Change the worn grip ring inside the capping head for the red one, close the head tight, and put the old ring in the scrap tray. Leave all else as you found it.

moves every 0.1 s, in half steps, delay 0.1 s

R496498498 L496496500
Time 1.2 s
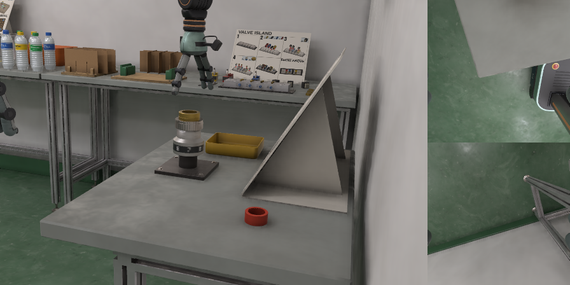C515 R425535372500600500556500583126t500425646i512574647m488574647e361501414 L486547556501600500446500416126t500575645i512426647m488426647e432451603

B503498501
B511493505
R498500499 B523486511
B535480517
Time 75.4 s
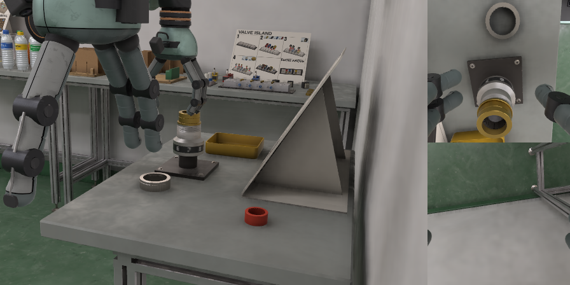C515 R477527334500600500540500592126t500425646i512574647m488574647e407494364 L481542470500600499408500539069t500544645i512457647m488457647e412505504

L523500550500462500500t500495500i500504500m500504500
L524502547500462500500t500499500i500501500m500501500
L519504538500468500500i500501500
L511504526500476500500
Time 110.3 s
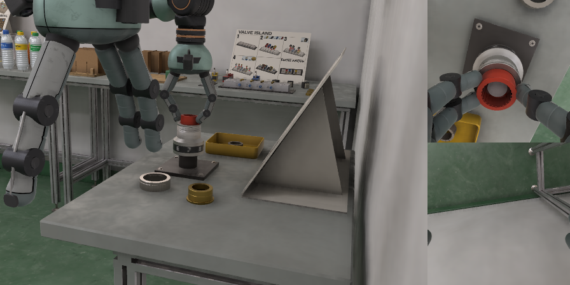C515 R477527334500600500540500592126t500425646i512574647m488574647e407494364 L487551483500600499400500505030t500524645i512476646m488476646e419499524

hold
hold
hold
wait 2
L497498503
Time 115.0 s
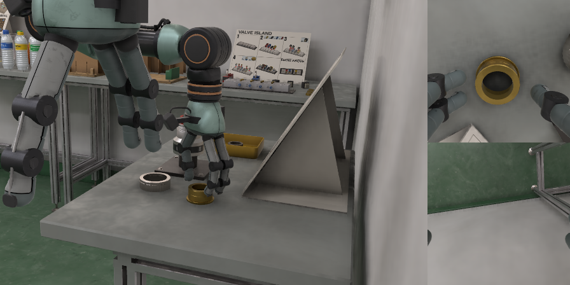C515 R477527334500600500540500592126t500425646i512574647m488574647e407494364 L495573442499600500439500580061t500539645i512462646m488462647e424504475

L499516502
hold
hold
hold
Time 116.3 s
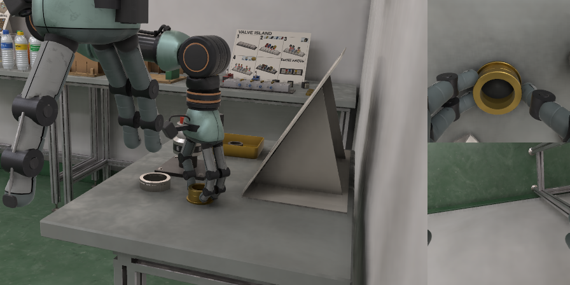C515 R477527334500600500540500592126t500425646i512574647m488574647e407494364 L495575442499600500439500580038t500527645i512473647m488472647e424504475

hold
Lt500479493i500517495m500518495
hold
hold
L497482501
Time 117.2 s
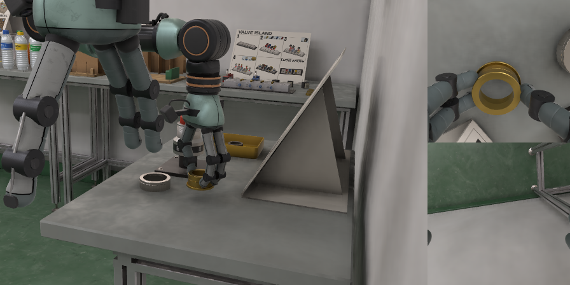C515 R477527334500600500540500592126t500425646i512574647m488574647e407494364 L495564443500600499437500578036t500526645i512473646m488473647e422504475

L497422533500476500500
L494430547500468500500
L490438556500464500500
L488446562500462500500
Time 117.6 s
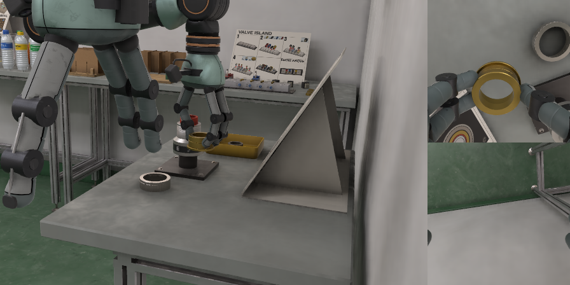C515 R477527334500600500540500592126t500425646i512574647m488574647e407494364 L494549451500600499422501563036t500526645i512473646m488473647e422505482

L485456563501464503500
L485466563501464503500
L485478563500464500500
L484488565500462500500
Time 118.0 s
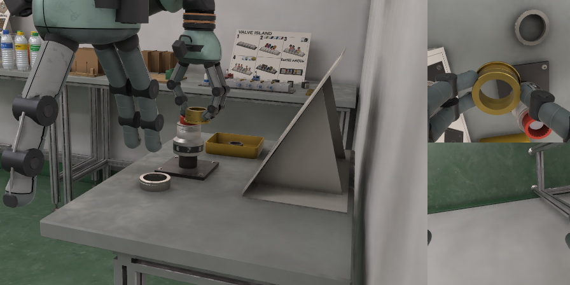C515 R477527334500600500540500592126t500425646i512574647m488574647e407494364 L491543463500600499410500543036t500526645i512473646m488473647e422506493

L484494565500462500500
L485496567500464500500
L485496567500464500500
L486498555500470500500
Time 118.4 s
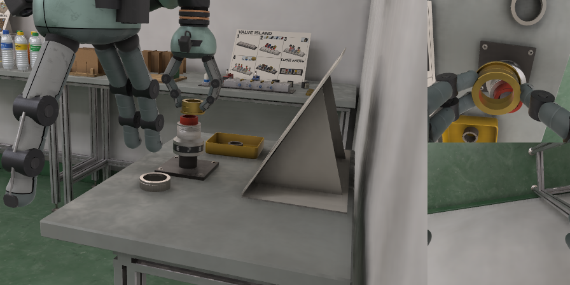C515 R477527334500600500540500592126t500425646i512574647m488574647e407494364 L488542478500600499401500515036t500526645i512473646m488473647e422500519

L489500539500478500500
L494506521
L495512507500496500500
L496514498
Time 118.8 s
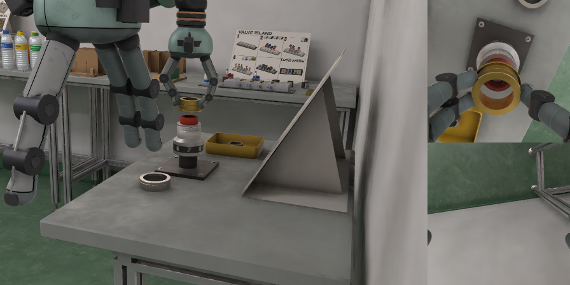C515 R477527335500600500540500592126t500425646i512574647m488574647e407494364 L487543483500600499400500505036t500526645i512473646m488473647e422497527

L497512497
hold
hold
L497498501
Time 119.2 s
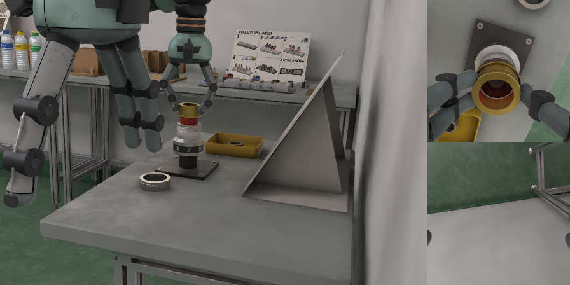C515 R477527335500600500540500592126t500425646i512574647m488574647e407494364 L487545483500600499400500505036t500526645i512473646m488473647e421497526

L497498501
hold
L498498499
L498500499
L497502501
L497504501
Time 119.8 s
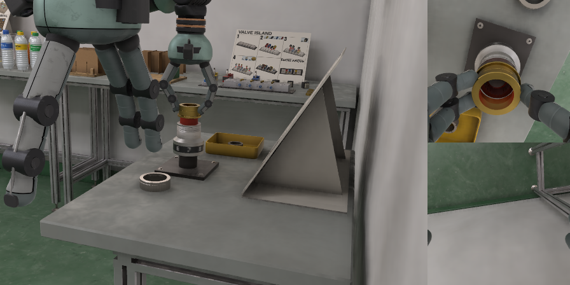C515 R477527334500600500540500592126t500425646i512574647m488574647e407494364 L487546483500600499400500505036t500526645i512473646m488473647e421498526

L497504501
L496502498
L496500498
hold
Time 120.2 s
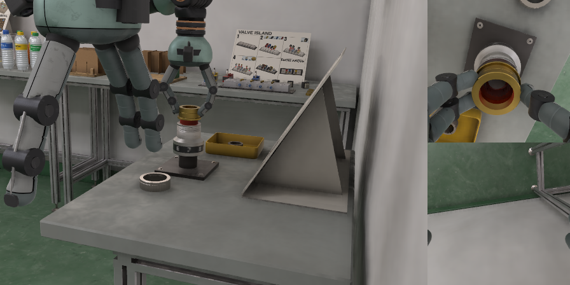C515 R477527335500600500540500592126t500425646i512574647m488574647e407494364 L487547483500600499400500505036t500526645i512473646m488473647e420498525

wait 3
L497500501
L497504501
L498504499
L498504499
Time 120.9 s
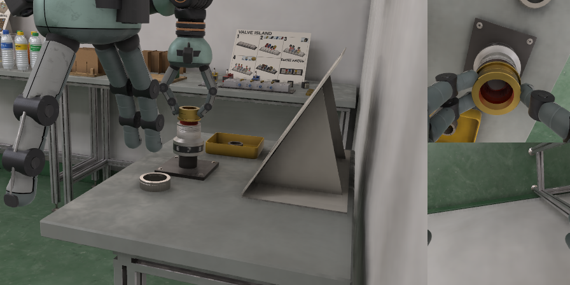C515 R477527335500600500540500592126t500425646i512574647m488574647e407494364 L487548483500600499400500505036t500526645i512473646m488473647e420498525

L498504499
L497504501
hold
L497500501
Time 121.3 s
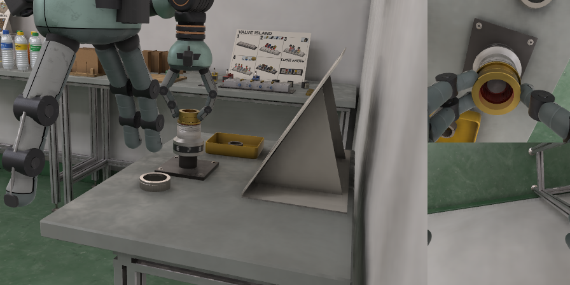C515 R477527334500600500540500592126t500425646i512574647m488574647e407494364 L487549483500600499400500505036t500526645i512473646m488473647e420498524

hold
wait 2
L498498499
hold
L497498497
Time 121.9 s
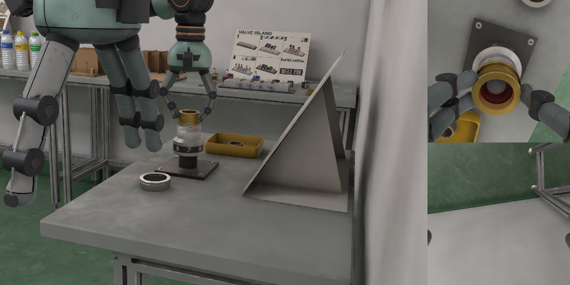C515 R477527335500600500540500592126t500425646i512574647m488574647e407494364 L487549483500600499400500505036t500526645i512473646m488473647e420498524

L496500498t500485495i500513497m500514496
Lt500495499i500505499m500505499
Lt500501500i500499500m500499500
Lt500502500i500498500m500498500
Lt500503500i500497500m500497500
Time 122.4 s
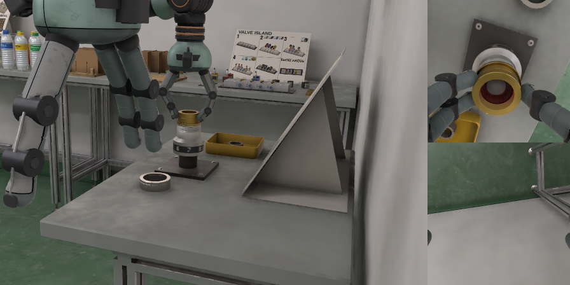C515 R477527334500600500540500592126t500425646i512574647m488574647e407494364 L487549483500600499400500505040t500528645i512471646m488471647e419498524

Lt500504500i500496500m500496500
Lt500510500i500489500m500490500
Li500492500m500492500
L498498499
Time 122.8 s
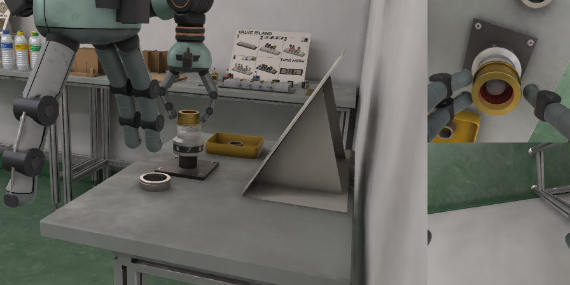C515 R477527335500600500540500592126t500425646i512574647m488574647e407494364 L487550483500600499400500505052t500534645i512465646m488465647e419499524

Lm500498500
hold
hold
L498482499500498500500t500501500i500499500m500499500
L496466498500492500500t500504500i500497500m500497500
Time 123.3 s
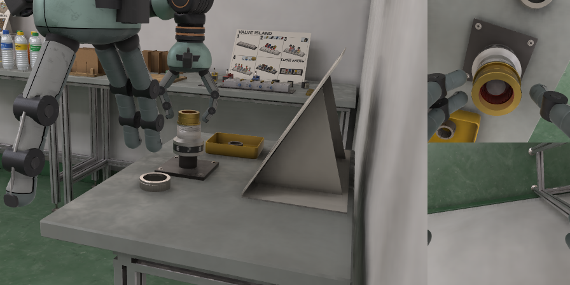C515 R477527334500600500540500592126t500425646i512574647m488574647e407494364 L487549482500600499400500504059t500539645i512462646m488462647e420498524

L493462491500482500500
L487468479500474500500t500504500i500496500m500496500
L476482458500470500500
L468494440500468500500t500503500i500497500m500497500
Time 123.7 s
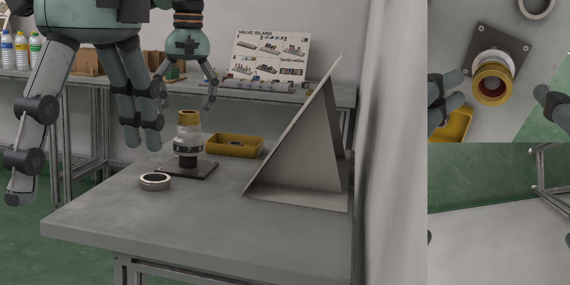C515 R477527335500600500540500592126t500425646i512574647m488574647e407494364 L485543478500600499401500488067t500543645i512458646m488458647e419500520

L465506432500466500500
L464512434500466500500t500502500i500497500m500497500
L466528441500466500500i500498500m500498500
L469544449500468500500t500501500
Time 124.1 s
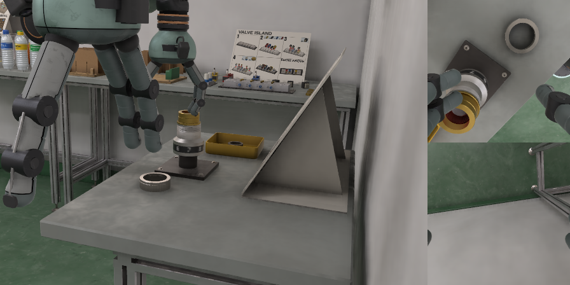C515 R477527334500600500540500592126t500425646i512574647m488574647e407494364 L479545466500600499406500467071t500545645i512456646m488456647e411505502

L474560457500468500500
L482568465500470500500
L487574473500474500500
L492572482501480498500
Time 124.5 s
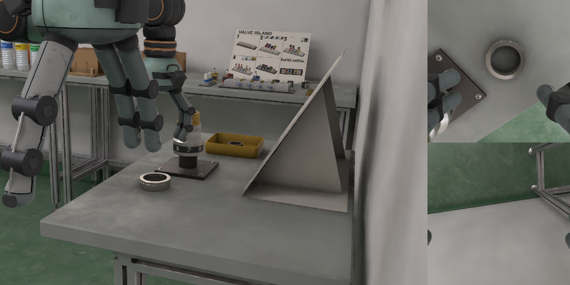C515 R477527334500600500540500592126t500425646i512574647m488574647e407494364 L474559456500600499416500445073t500545645i512456646m488456647e401505486

L495562491501486498500
L495546496498492499500
L498534499
L498530499
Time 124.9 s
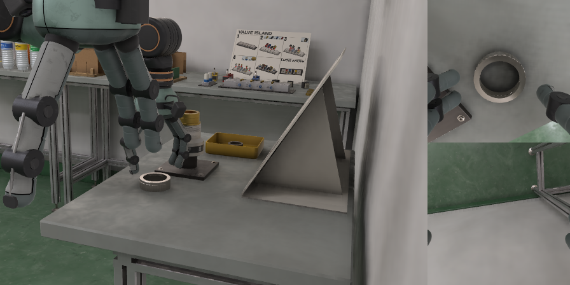C515 R477527334500600500540500592126t500425646i512574647m488574647e407494364 L474570455500600499421500439073t500545645i512456646m488456647e401505486

L499528502
L499522502
L499518502
L497514501
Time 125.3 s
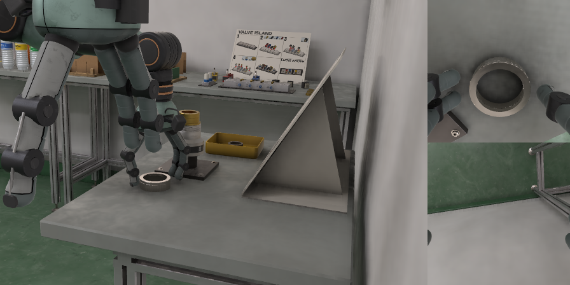C515 R477527334500600500540500592126t500425646i512574647m488574647e407494364 L474576455500600499420500439073t500545645i512456646m488456647e401505486

L497508503
hold
hold
Lm500499500
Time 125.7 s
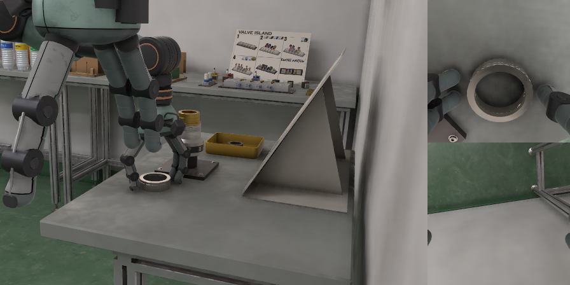C515 R477527334500600500540500592126t500425646i512574647m488574647e407494364 L474577455501600499420500439073t500545645i512456646m488456647e401505486

Lt500499500i500501500m500501500
L498498499t500494500i500505500m500504500
L496496498t500486499i500510499m500510499
Lt500475496i500519498m500519498
L496498500t500465489i500528494m500529494
Lt500468489i500527494m500526494
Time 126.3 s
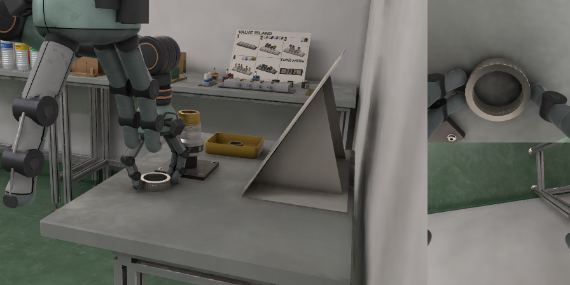C515 R477527334500600500540500592126t500425646i512574647m488574647e407494364 L473577455500600499420500439052t500533644i512464646m488464646e401505486

Lt500466488i500530493m500529493
hold
hold
L500482500i500529492
L499464502
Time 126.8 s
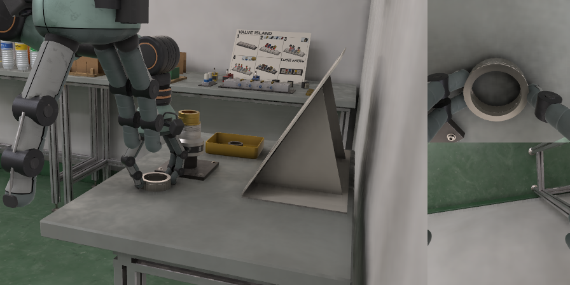C515 R477527334500600500540500592126t500425646i512574647m488574647e407494364 L473576455500600499420500439050t500532644i512465646m488466646e401505486

L499440502500498500500
L498424504500494500500
L501414509500486500500
L504416517500478500500
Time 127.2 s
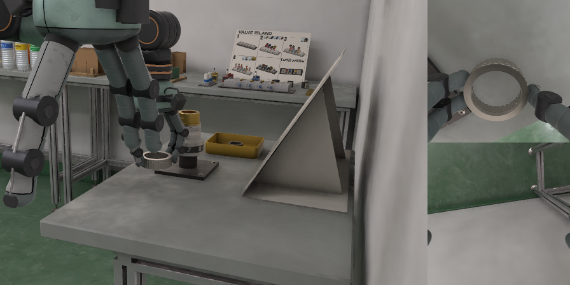C515 R477527334500600500540500592126t500425646i512574647m488574647e407494364 L473564455501600499422500437050t500532644i512465646m488466646e399505485

L511422526500472500500
L517424533500468500500
L520434541502466501500
L525444549502464501500
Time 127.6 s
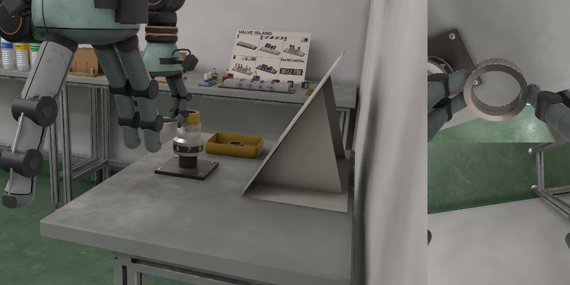C515 R477527334500600500540500592126t500425646i512574647m488574647e407494364 L477546462501600500439500420050t500532644i512465646m488466646e405506492

L526462554500464500500
L527478554500464500500
L530488560499462502500
L531492562499464502500
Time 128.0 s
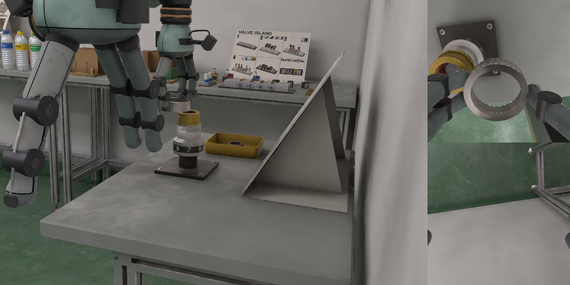C515 R477527334500600500540500592126t500425646i512574647m488574647e407494364 L482541471501600500459501409050t500532644i512465646m488466646e413504507

L527494556500470500500
L518498542500478500500
L508506523500488500500
L501514507
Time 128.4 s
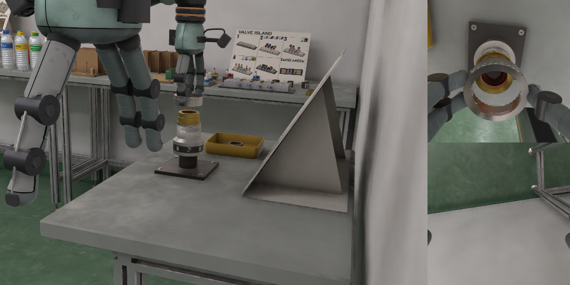C515 R477527335500600500540500592126t500425646i512574647m488574647e407494364 L488541482500600500478500402050t500532644i512465646m488466646e423497526

L498514499
L497510497
L498504499
hold
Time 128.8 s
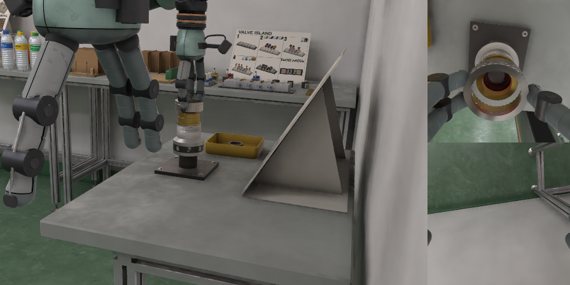C515 R477527334500600500540500592126t500425646i512574647m488574647e407494364 L488544482500600500478500402050t500532644i512465646m488466646e422498525

hold
hold
L498502499
L499506497
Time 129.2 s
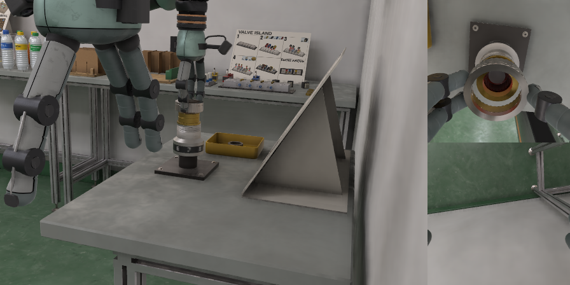C515 R477527335500600500540500592126t500425646i512574647m488574647e407494364 L488544482500600500478500402050t500532644i512465646m488466646e422498525

L499510497
L498510499
L496510500
L496508500
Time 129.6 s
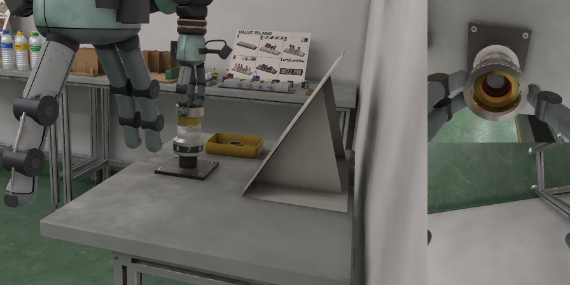C515 R477527334500600500540500592126t500425646i512574647m488574647e407494364 L488546482500600500478500402050t500532644i512465646m488466646e421498524

L497506501
L497504501
hold
L498498499
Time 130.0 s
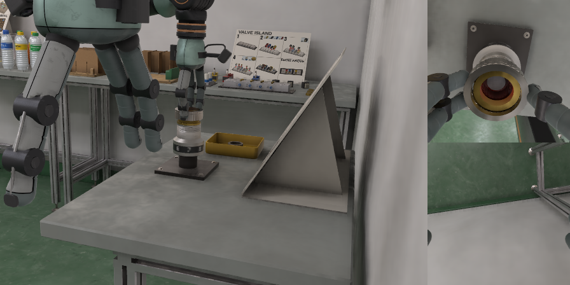C515 R477527335500600500540500592126t500425646i512574647m488574647e407494364 L488548482500600500478500402050t500532644i512465646m488466646e420499524

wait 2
L498498499
L497500501
L497502501
L497504501
L497504501
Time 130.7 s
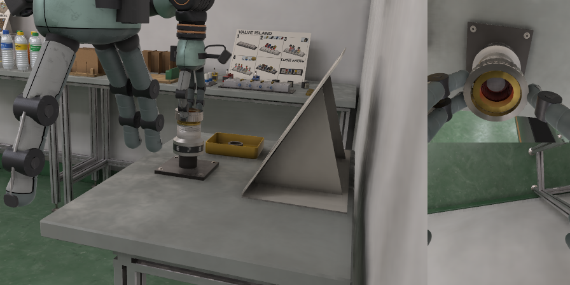C515 R477527334500600500540500592126t500425646i512574647m488574647e407494364 L488548482500600500478500402050t500532644i512465646m488466646e420499523

L497504501
hold
L496500498
L496498498
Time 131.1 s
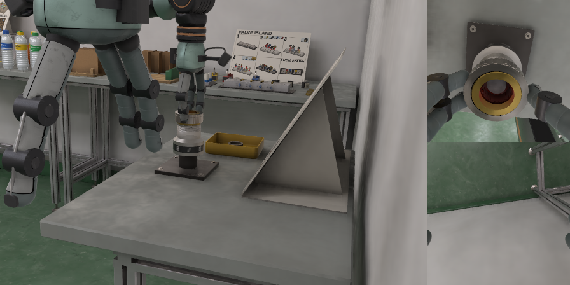C515 R477527335500600500540500592126t500425646i512574647m488574647e407494364 L488550482500600500478500402050t500532644i512465646m488466646e420499523

hold
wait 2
L498498499
L500500500
L500502500
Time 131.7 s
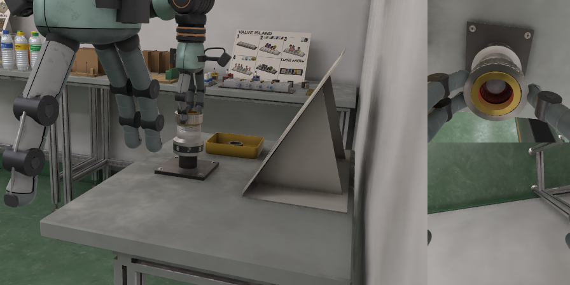C515 R477527335500600500540500592126t500425646i512574647m488574647e407494364 L488550482500600500478500402050t500532644i512465646m488466646e420499523

L500504500
L498504499
L498502499
L497502501
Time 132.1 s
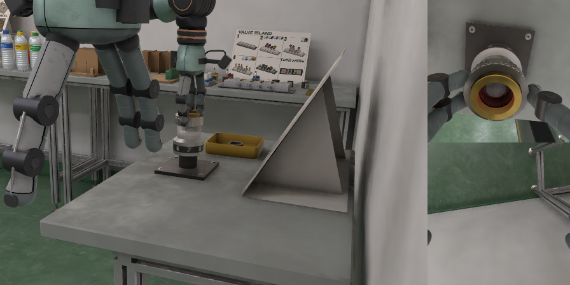C515 R477527335500600500540500592126t500425646i512574647m488574647e407494364 L488551482500600500478500402050t500532644i512465646m488466646e419499522

L497502501
L498502499
L496502498
hold
